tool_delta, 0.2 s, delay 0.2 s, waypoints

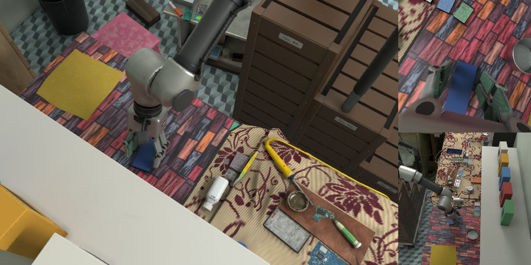R -127 885 358, -13 93 -35, -93 0 36, 64. Camera 911, 1 91 42, 100 -1 0

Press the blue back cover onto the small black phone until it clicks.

R504500490500501501540
